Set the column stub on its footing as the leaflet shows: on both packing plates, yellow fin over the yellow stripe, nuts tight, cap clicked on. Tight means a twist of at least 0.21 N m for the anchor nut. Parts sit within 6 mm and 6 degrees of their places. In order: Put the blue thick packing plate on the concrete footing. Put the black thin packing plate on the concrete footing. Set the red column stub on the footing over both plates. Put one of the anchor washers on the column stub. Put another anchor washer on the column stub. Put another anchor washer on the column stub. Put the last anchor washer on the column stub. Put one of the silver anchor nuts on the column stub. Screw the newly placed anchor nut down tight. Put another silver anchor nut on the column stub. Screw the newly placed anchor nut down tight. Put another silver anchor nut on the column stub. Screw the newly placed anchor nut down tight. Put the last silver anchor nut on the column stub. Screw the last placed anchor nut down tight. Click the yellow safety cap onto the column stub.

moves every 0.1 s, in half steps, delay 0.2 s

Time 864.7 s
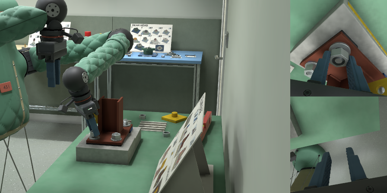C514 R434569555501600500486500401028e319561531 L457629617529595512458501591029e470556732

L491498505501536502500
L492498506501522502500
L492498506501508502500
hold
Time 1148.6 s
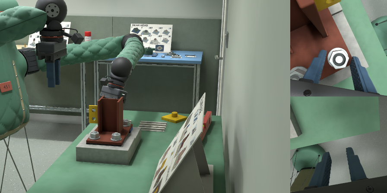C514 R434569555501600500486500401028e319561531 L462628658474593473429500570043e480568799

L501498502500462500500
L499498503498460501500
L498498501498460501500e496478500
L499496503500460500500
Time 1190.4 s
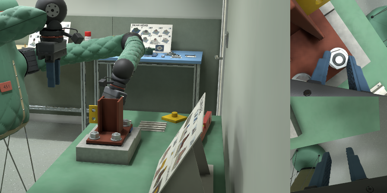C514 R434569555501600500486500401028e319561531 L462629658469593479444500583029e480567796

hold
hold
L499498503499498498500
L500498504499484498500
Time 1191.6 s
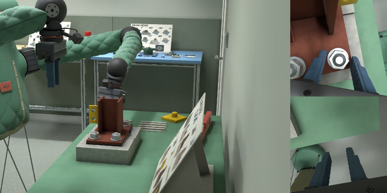C514 R434569555501600500486500401028e319561531 L462630658481593467413500550042e478560801

L499496503500460500500e494472492
L498496501499460498500
L498496501499460498500
L499496503498462501500
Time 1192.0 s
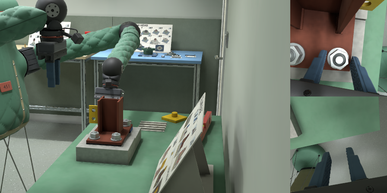C514 R434569555501600500486500401028e319561531 L463629658491593463402500522042e476554802

L500496504498462501500
L500498504500460500500
L499496503500460500500e494470474
L497498504500460500500
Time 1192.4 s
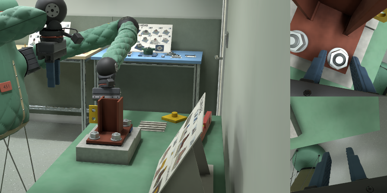C514 R434569555501600500486500401028e319561531 L463629658502592462400500493042e475548802

L497496504500460500500
L499498503500460500500
L499494503500460500500
L499496503500460500500e494478465
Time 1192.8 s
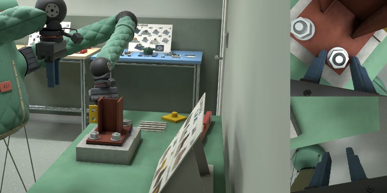C514 R434569555501600500486500401028e319561531 L463629659513592464407499464042e473541798

L497498504500460500500
L497498504500460500500
L499496503500460500500
L499498503502460499500
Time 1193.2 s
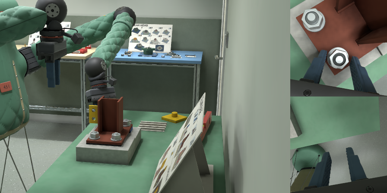C514 R434570555501600500486500401028e319561531 L463629659523592470422499438042e471535793

L499498503500462500500
L499496503499462498500e495486460
L497496504500462500500
L496496502500476500500
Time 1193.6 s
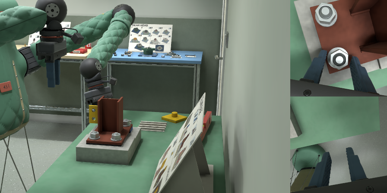C514 R434570555501600500486500401028e319561531 L463629659531593478444499417042e470532787

hold
L500498504
hold
hold
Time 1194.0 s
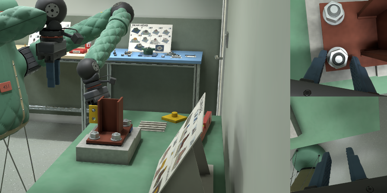C514 R434570555501600500486500401028e319561531 L463629659534592483456499410042e469529782

hold
L498498501500500500496
L498496501
L498496501
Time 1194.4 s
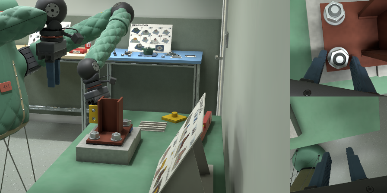C514 R434569555501600500486500401028e319561531 L463629659534592483456499410042e469529783

L498496501500500500495
hold
hold
L497498504500500500496
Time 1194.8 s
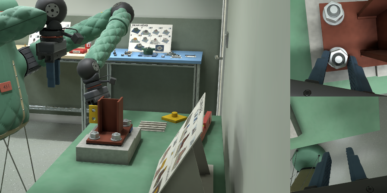C514 R434569555501600500486500401028e319561531 L463629659534593483456499410034e469529782

hold
L498498501500500500496
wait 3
L499498503500518500500
L498498501500534500506
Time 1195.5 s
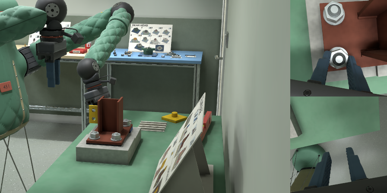C514 R434569555501600500486500401028e319561531 L463629659534593483456500410029e469529782

L499498503500540500500e509520522
L498498501500540500500
L498498501500540500500
L500498500499540498500
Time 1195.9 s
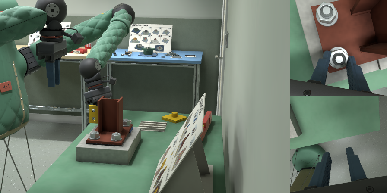C514 R434569555501600500486500401028e319561531 L463629659530593477439500421029e470531787

L500498500500540500500
L500498500500540500500e511526517
L500498500497542499500
L499498498497542499500
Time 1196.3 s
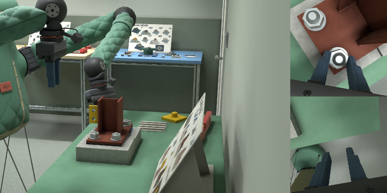C514 R434569555501600500486500401028e319561531 L463629659522593469419500442029e471536793

L499498498499540498500
L499498498500540500500
L499498498500540500500e511532508
L499498498497540499500
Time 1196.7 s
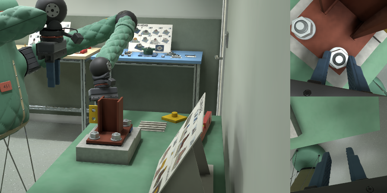C514 R434569555501600500486500401028e319561531 L463629659510593464404500472029e473542799

L499498498497540499500
L500498500497540499500
L499498498497540499500
L499498498499540498500
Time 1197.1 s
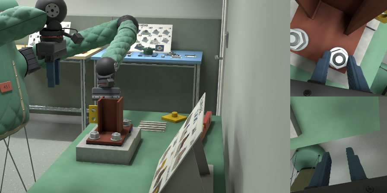C514 R434569555501600500486500401028e319561531 L463629658500593463400500498029e474547801

L499498498499540498500e512534489
L499498498497540499500
L499498498497540499500
L499498498499540498500
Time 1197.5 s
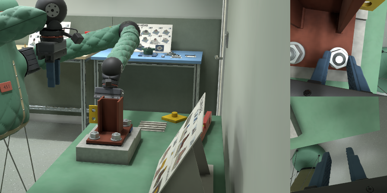C514 R434569555501600500486500401028e319561531 L462629658488593465405500531029e477555802

L499498498499538498500
L499498498498540501500
L500498500498540501500e510530475
L500498500497540499500
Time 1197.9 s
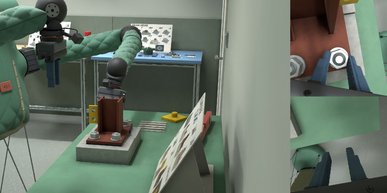C514 R434569555501600500486500401028e319561531 L462629658480593469416500554029e478560801

L500498500499540498500
L500498500499536498500
L499498498497524499500
hold
